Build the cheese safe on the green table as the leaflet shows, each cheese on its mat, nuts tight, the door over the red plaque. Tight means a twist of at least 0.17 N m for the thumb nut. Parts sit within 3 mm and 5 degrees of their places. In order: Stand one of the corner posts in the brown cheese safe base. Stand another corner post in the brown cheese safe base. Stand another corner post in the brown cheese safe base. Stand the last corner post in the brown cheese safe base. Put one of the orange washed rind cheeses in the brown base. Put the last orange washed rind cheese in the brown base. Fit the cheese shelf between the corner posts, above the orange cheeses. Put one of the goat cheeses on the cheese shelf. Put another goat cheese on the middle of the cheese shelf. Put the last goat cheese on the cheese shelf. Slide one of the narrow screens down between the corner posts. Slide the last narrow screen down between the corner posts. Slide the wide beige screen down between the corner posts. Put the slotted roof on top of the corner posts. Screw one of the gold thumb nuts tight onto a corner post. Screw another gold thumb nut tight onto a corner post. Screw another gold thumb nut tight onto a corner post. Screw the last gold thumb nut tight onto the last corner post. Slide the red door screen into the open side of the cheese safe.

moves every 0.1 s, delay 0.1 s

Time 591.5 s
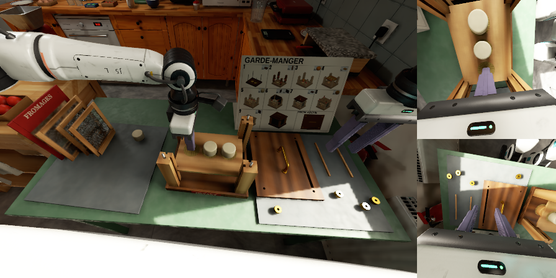C553 R592589309499600500400499507050e633536246 L487607322499600499489499401000e415526307 E506553

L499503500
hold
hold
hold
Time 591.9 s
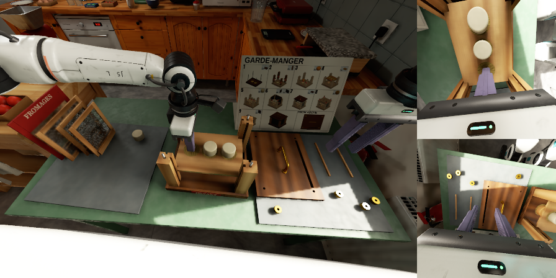C553 R592589309499600500400499507050e633536246 L487608322499600499489499401000e415527307 E506553

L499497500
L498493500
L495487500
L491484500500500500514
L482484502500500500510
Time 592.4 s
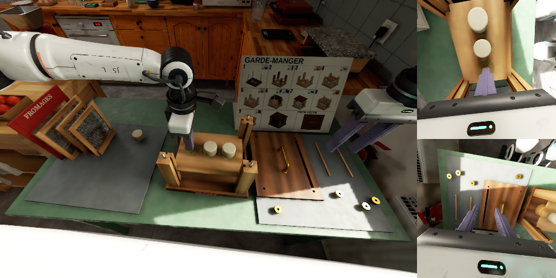C553 R592589309499600500400499507050e633536246 L485604322499600499489499401000e412525305 E506553

L473487503500500500524
L465494503
L460499504500500500523
L458501507e469500481
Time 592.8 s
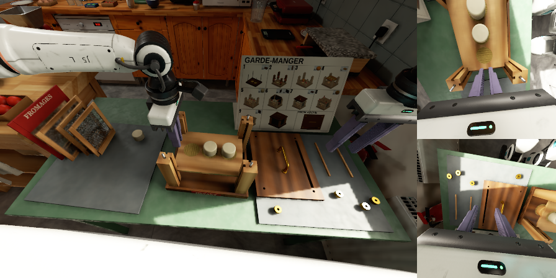C553 R592589309499600500400499507050e633536246 L473600323500600500489500401022e399524299 E506553

L459502509500500500513
L461504514
L463507519500500501507
L466508523
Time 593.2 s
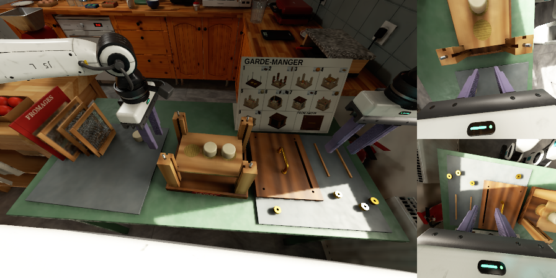C553 R592590309499600500400499507050e633536246 L455602329500600500489500401053e389527291 E506553

L469509525500500501506
L470510527
L471510529500500500507
L472511528
